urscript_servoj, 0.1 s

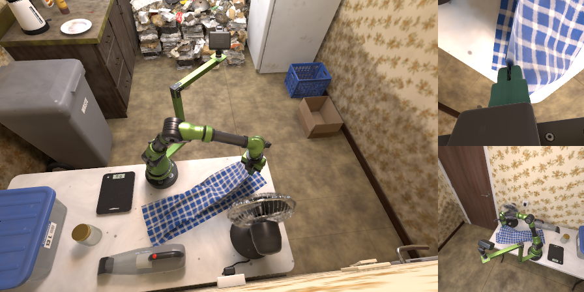R joints -10 24 27 87 -36 80 103, 400 228 936, 7 2 -100, -100 -6 -7, 3. Camera 534 -223 1819, -32 44 -84, 78 62 3
servoj([-0.1797, 0.4274, 0.4695, 1.5192, -0.6289, 1.3953, 1.8029])
rq_move(248)

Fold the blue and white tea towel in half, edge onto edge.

servoj([-0.2206, 0.4153, 0.4932, 1.4242, -0.6635, 1.5315, 1.6842])
rq_move(255)
